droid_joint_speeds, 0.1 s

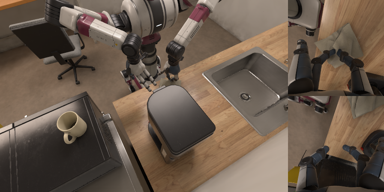R joints 161 47 31 123 -56 -70 21, 422 -275 1083, 0 0 -100, 90 45 0, 36, tips 0 -28 145, 23 103 129, 0 26 147, -23 102 129. L joints 132 -4 52 99 130 52 91, 447 -58 975, 2 0 -100, 97 25 2, 0, tips 0 10 146, 23 -84 143, 0 -8 148, -23 -84 143. Torso joints 211. Camera 886 -437 1723, -47 20 -86, 46 88 -5

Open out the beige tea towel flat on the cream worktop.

[0.00, -0.01, 0.00, 0.00, 0.00, 0.00, 0.00, 0.71, 0.000, 0.000, 0.000, 0.000, 0.000, 0.000, 0.000, 0.000, 0.000, 0.000, 0.000, 0.000, 0.00, 0.17, 0.05, 0.04, -0.07, 0.10, -0.35, 1.00, 0.000, 0.000, 0.000, 0.000, 0.000, 0.000, 0.000, 0.000, 0.000, 0.000, 0.000, 0.000, 0.000]
